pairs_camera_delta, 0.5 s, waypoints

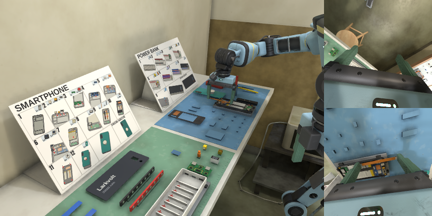R 281 -45 1253, -1 89 46, -87 -24 44, 104. L 318 140 544, 1 89 46, 8 46 -88, 110. Base. Camera 1418, 0 -89 -46

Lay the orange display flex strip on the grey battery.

R: position x=+82 y=-4 z=+13 rotation rx=+0.0 ry=+0.7 rz=-0.2 grip=-3 | L: position x=+0 y=+0 z=+0 | base forward=+0 left=+0 turn_left=+0.0
